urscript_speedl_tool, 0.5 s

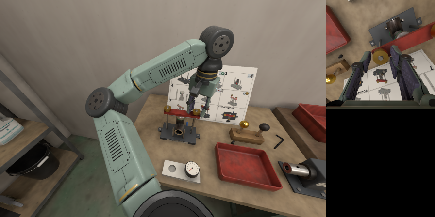R 137 314 346, 0 100 0, -79 0 61, 40. Base. Head 11 41. Camera 484, 0 66 75, 100 0 0

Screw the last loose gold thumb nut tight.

speedl(in_tool([0.000, 0.000, -0.002, 0.01, 0.01, -0.38]), a=5)
rq_move(169)
set_base([0.000, 0.000, 0.000])
set_head([0.00, 0.00])
